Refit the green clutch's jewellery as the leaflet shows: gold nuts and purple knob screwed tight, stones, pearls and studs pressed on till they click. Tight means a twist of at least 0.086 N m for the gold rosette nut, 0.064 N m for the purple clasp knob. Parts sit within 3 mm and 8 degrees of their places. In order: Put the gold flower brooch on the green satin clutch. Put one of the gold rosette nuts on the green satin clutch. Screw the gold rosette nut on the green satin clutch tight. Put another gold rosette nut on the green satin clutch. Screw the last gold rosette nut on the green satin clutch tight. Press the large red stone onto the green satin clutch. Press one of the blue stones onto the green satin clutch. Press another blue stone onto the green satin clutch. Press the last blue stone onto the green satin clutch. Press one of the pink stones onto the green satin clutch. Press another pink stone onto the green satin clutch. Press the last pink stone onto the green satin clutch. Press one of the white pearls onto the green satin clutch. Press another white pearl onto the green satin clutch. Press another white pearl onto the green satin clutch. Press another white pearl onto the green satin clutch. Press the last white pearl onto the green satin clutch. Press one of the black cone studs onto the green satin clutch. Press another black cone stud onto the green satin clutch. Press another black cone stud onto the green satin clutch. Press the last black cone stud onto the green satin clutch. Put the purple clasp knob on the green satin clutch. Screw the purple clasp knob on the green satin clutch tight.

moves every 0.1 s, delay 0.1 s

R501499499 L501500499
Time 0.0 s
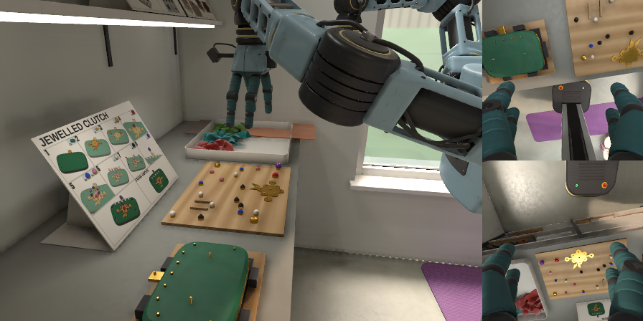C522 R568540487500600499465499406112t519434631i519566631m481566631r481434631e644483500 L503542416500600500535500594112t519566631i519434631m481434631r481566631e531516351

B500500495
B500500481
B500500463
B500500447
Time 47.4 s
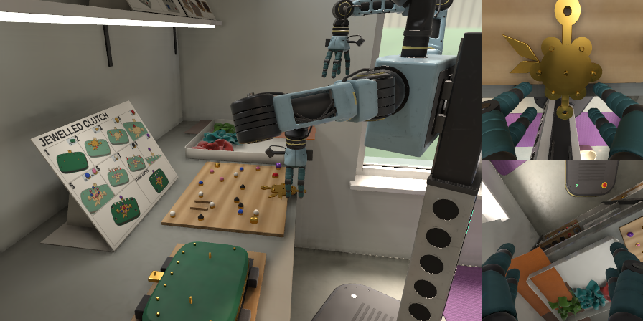C522 R589540578499600499438499422112t519434631i519566631m481566631r481434631e664483566 L540616482504600499521500598074t519545631i519454631m481458631r481542631e506545415

Lt500502500
Lt500502500i500499500
L500509499t500501501
Li500500501
Li500501501
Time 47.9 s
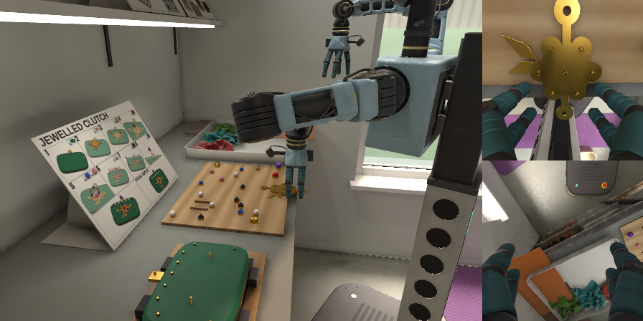C522 R589540578499600499438499422112t519434631i519566631m481566631r481434631e664483566 L540616482503600500521500598074t519545631i519454630m481457631r481542631e506545415

Lt500500501i500502501
hold
L500506498i500503502
L500503498i500504502
L501500498t500499501
L501498499i500504501
L502498499t500498500i500504501
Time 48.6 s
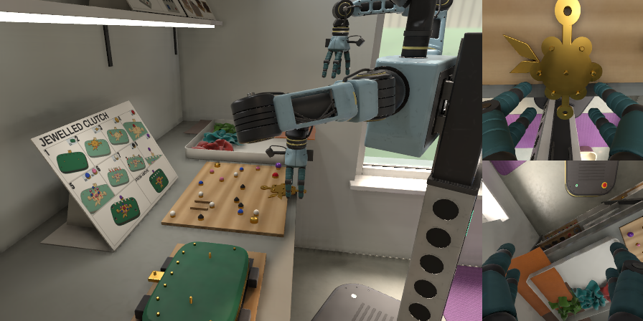C522 R589540578499600499438499422112t519434631i519566631m481566631r481434631e664483566 L540616482503600499521500598074t519545631i519455631m481457631r481542631e506545415

L503499500t500497500i500504500
Li500503500
L503500501t500499500i500501500
L503500501i500499499
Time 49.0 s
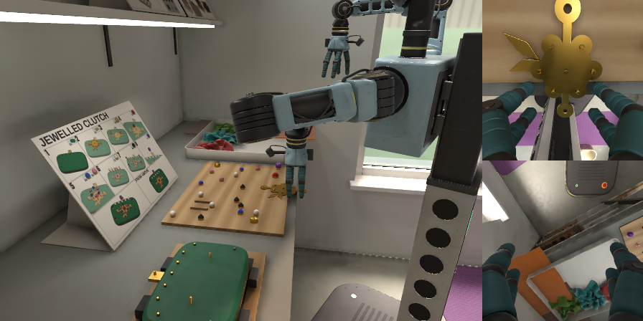C522 R588540578500600499438499422112t519434631i519566631m481566631r481434631e664483566 L541616482505600498521501598068t519543632i519458632m481457631r481542631e506545415

L503501502500499500500
L503501501
Li500499500
hold
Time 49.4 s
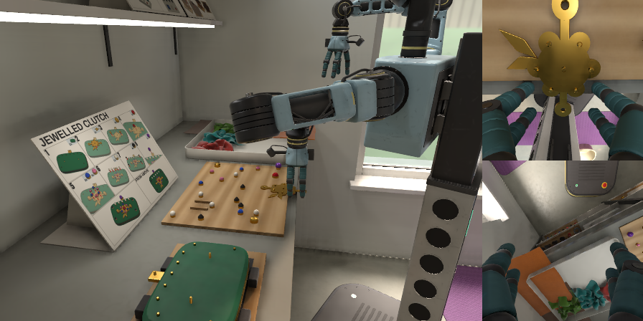C522 R588540578500600499438499422112t519434631i519566631m481566631r481434631e664483566 L542616483505600498520501598068t519543632i519458631m481457631r481542631e506545417

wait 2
L501501499
L502502499
L502504499
L502505499
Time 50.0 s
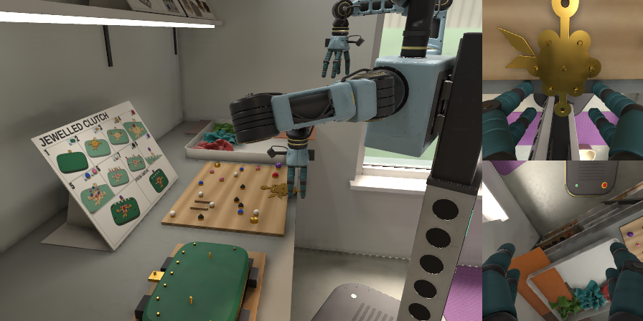C522 R588540578500600499438499422112t519434631i519566631m481566631r481434631e664483566 L542616483505600498520501598069t519543632i519457631m481457631r481542631e506545417

L501506499
L501505499
L501504500
hold
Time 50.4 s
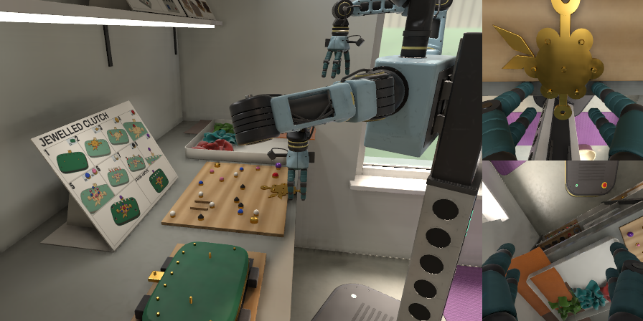C522 R588540578500600499438499422112t519434631i519566631m481566631r481434631e664483566 L542618483505600498520501598069t519543632i519457631m481457631r481542631e506546417

hold
Lt500501500
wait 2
Lt500489500i500512500m500512500r500488500
hold
Lt500489500i500512500m500512500r500488500
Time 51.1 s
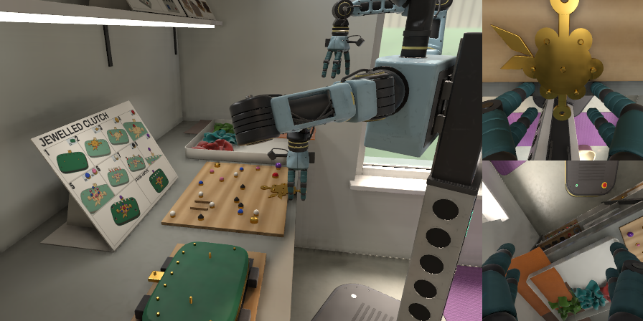C522 R589540578500600499438499422112t519434631i519566631m481566631r481434631e664483566 L542618483504600499520500598061t519539631i519461631m481462631r481538631e506546417

Lt500488500i500512500m500512500r500488500
Lt500494500i500500499m500512500r500488500
Lt500500499i500499500m500512500r500488500
Lt500501499m500513500r500488500
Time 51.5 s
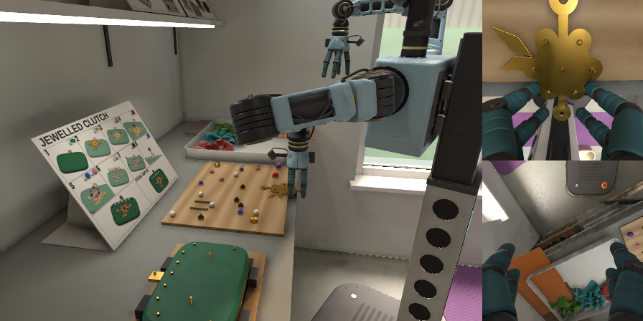C522 R589540578500600499438499422112t519434631i519566631m481566631r481434631e664483566 L542618483504600499520500598050t519532632i519465631m481476631r481524631e506546417

Lt500498500i500501500m500507500r500493500
Lt500490498i500512498m500508496r500492496
Lt500482496i500524494m500518491r500482491
Lt500477494i500531491m500525487r500475487
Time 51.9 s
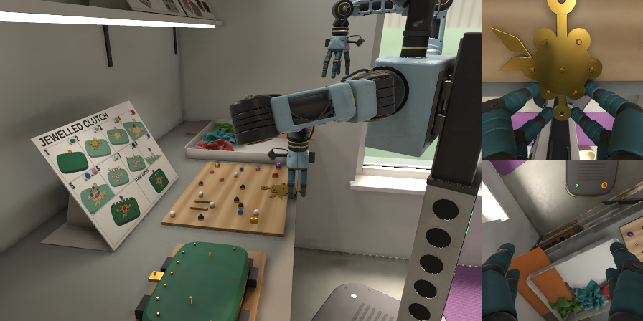C522 R589540578500600499438499422112t519434631i519566631m481566631r481434631e664483566 L542618483504600499520500598049t519531631i519466631m481482631r481517631e506546417

Lt500481495m500525487
Lt500486496i500520493m500519491r500482492
Lt500490497i500509497m500519491r500481491
Lt500492498i500504500m500520491
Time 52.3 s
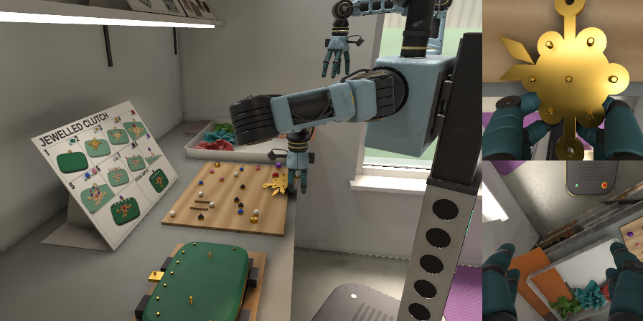C522 R588540578500600499438499422112t519434631i519566631m481566631r481434631e664483566 L542619483505600498520501598000t519509625i519496623m481494626r481505626e506546417

Lt500493499i500504500m500522489r500479489
Lt500495499m500517492r500484492
Lt500499499i500502499m500506497r500494497
Lt500502499i500500499m500498499r500501499
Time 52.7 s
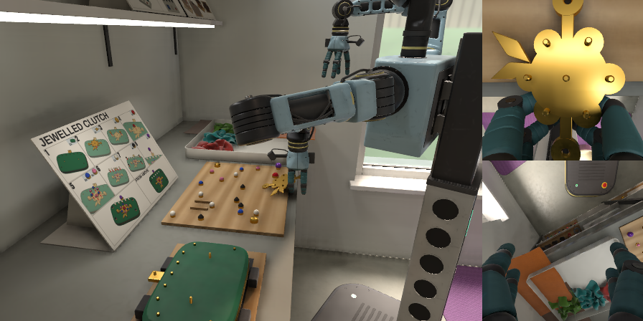C522 R588540578500600499438499422112t519434631i519566631m481566631r481434631e664483566 L542618483505600498520501598000t519506626i519494625m481495629r481505628e506546417

Lt500504499i500498499m500496499r500503499
hold
Lt500502500i500498500
hold
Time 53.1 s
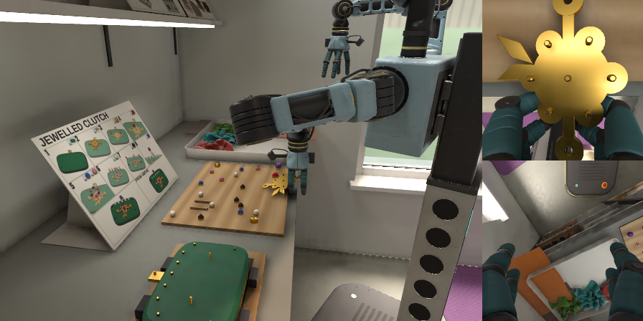C522 R588540578500600499438499422112t519434631i519566631m481566631r481434631e664483566 L542618483505600498520501598001t519510625i519493625m481491628r481508627e506546417

hold
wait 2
Lt500514503i500485503m500484502r500517502
Lt500518505i500481505m500482503r500519503
Lt500517504i500481505m500483503r500518503
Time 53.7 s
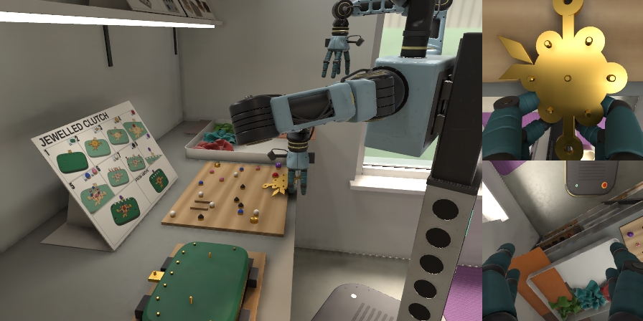C522 R588540578500600499438499422112t519434631i519566631m481566631r481434631e664483566 L542618483505600498520501598008t519514626i519489625m481488628r481511628e506546417

Lt500510502i500488503m500490501
L500500499t500507502i500493502m500494501r500506501
Lt500506501i500496501
Lt500506501i500497501
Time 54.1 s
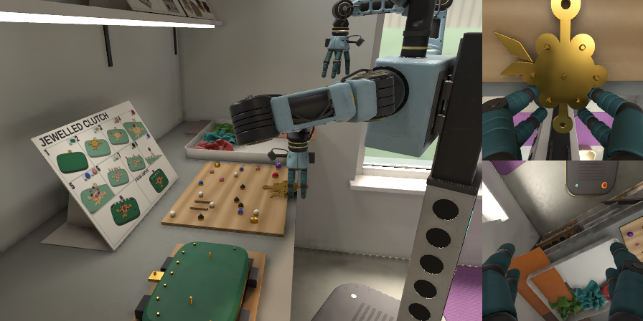C522 R589540578500600499438499422112t519434631i519566631m481566631r481434631e664483566 L542618483505600499520500598042t519530630i519471630m481471631r481528631e506546417

Li500497501
Lr500501500
Lt500499500i500499500
Lt500495500i500507499m500507499r500493499
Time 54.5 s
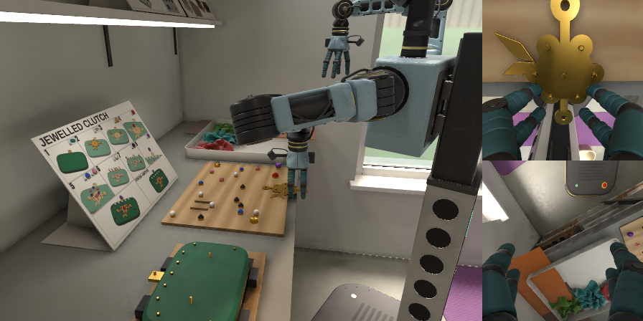C522 R589540578500600499438499422112t519434631i519566631m481566631r481434631e664483566 L542618483504600499520500598049t519534631i519469631m481470631r481530631e506546417

Lt500490499i500515497m500515497r500485497
Lt500490498
Lt500497500i500503500m500499500r500501500
Lt500503500i500496500m500488502r500511502
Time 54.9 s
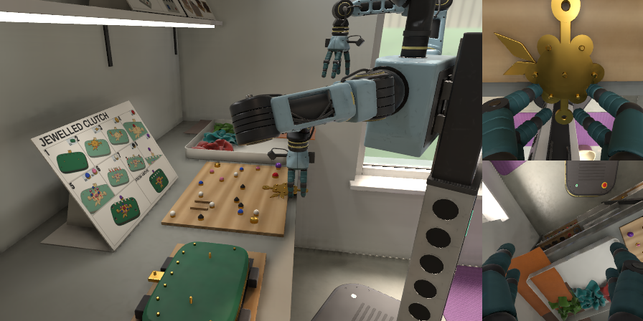C522 R589540578500600499438499422112t519434631i519566631m481566631r481434631e664483566 L542618483504600499520500598045t519532631i519471631m481481629r481520629e506546417

Lt500509501i500490501m500485502r500515502
Lt500510501i500489501m500487501r500513501
Lt500514500i500484500m500485500r500515500
Lt500514500i500484500
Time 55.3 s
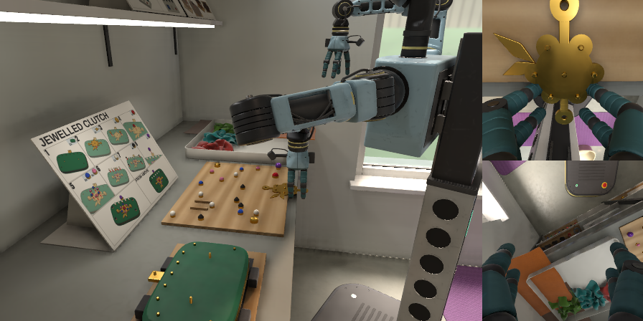C522 R589540578500600499438499422112t519434631i519566631m481566631r481434631e664483566 L542618483504600499520500598052t519536631i519468631m481469631r481532631e506546417

Lt500512499i500486499
Lt500507499i500491499
Lt500499500i500498500
Lt500492501i500511501m500509500r500491500
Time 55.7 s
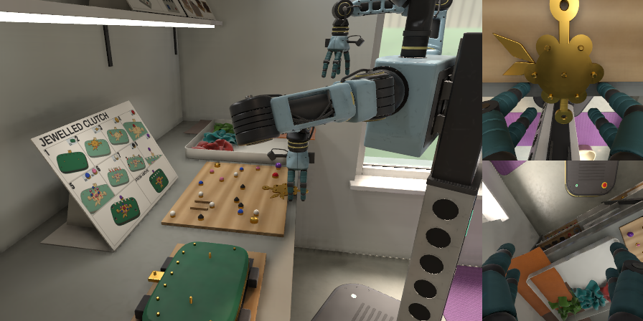C522 R588540578500600499438499422112t519434631i519566631m481566631r481434631e664483566 L542618483505600499520501598082t519550631i519452631m481458631r481542631e506546417

Lt500483500i500525499m500521498r500479498
Lt500477499i500535495m500532494r500469494
Lt500481498i500525496m500519497r500481497
Lt500486498i500516496m500515496r500485497
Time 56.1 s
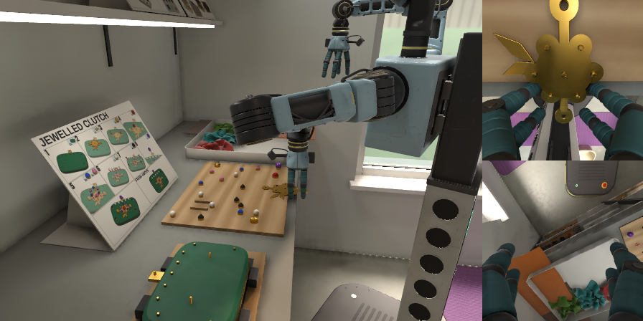C522 R589540578500600499438499422112t519434631i519566631m481566631r481434631e664483566 L542618483505600499520500598048t519536631i519471631m481475630r481525629e506546417

Lt500493499i500506499m500501501r500498501
Lt500502501i500493502m500492503r500506503
hold
Lt500509502i500487503m500487503r500512503
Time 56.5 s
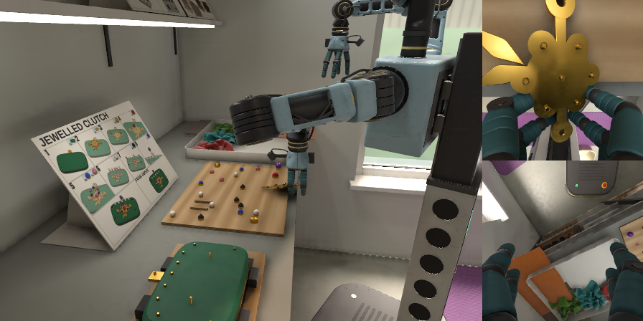C522 R588540578500600499438499422112t519434631i519566631m481566631r481434631e664483566 L542618483505600499520501598029t519525630i519480629m481484628r481516629e506546417

Lt500501501i500499501m500499501r500500501
hold
Lt500500501i500501500m500501500r500499500
Lt500511501i500489501m500487502r500514502
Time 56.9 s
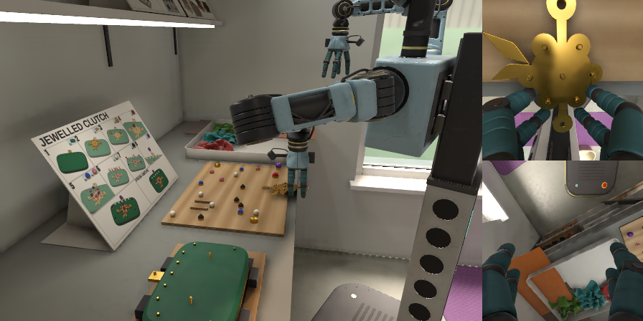C522 R589540578500600499438499422112t519434631i519566631m481566631r481434631e664483566 L542618483504600499520500598041t519529631i519472631m481477631r481522631e506546417

Lt500522501i500477501m500472501r500529501
Lt500526500i500474500m500469500r500532500
Lt500522498i500476498r500523498
Lt500513497i500481497
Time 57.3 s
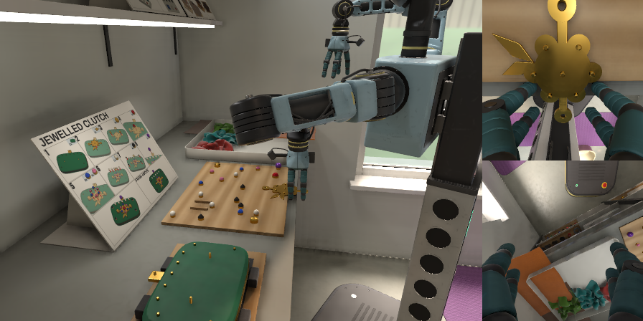C522 R589540578500600499438499422112t519434631i519566631m481566631r481434631e664483566 L542618483504600499520500598075t519548632i519457632m481456633r481544633e506546417

Lt500503499i500486497
Lt500498501
Lt500497501i500496499
Li500502501
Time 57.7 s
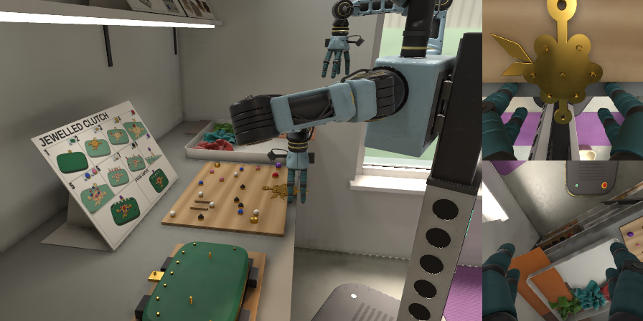C522 R588540578500600499438499422112t519434631i519566631m481566631r481434631e664483566 L542618483505600498520501598104t519558631i519437630m481445631r481555631e506546417

Li500507502
Lt500499500
Li500506501
hold
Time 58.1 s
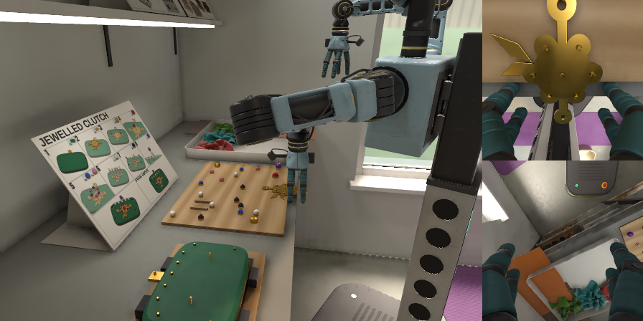C522 R588540578500600499438499422112t519434631i519566631m481566631r481434631e664483566 L542618483505600498520501598098t519556631i519441631m481445631r481556631e506546417

Lt500494500i500506500m500505500r500494500
L501499500t500488500i500512500m500511500r500488500
L501498500t500488500i500512500m500511500r500488500
L501498500500499500500t500488500i500512500m500511500r500488500
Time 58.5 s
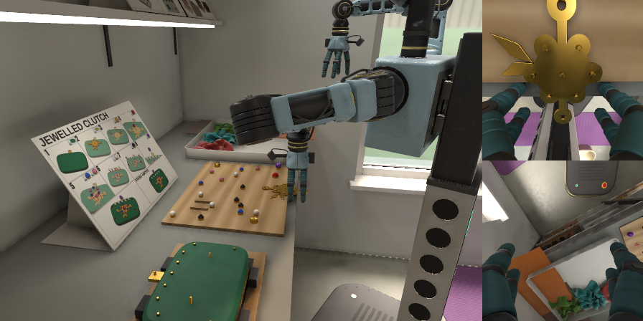C522 R588540578500600499438499422112t519434631i519566631m481566631r481434631e664483566 L542618483505600499520501598081t519548631i519450631m481451632r481549631e506546417

L501498499t500495500i500510500m500510500r500495500
L501497499500498500500t500495500i500505500m500504500r500495500
Li500505500m500504500r500495500
Lt500497500i500504500m500503500r500495500
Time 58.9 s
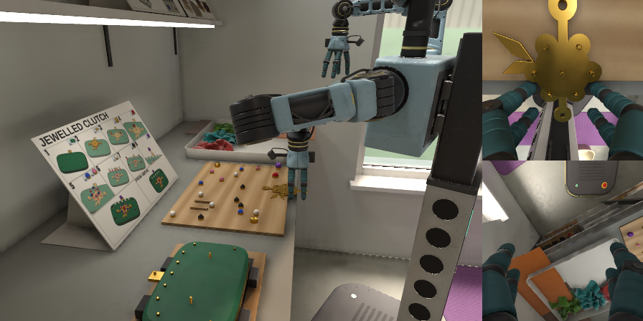C522 R588540578500600499438499422112t519434631i519566631m481566631r481434631e664483566 L542618483505600499519501598062t519539631i519460631m481460632r481541631e506546417

L501499500t500491499i500515498m500515498r500486498
Lt500496500i500505500m500505500r500495500
Lt500501500i500498500m500499500r500502500
Lt500504500i500494500m500494500
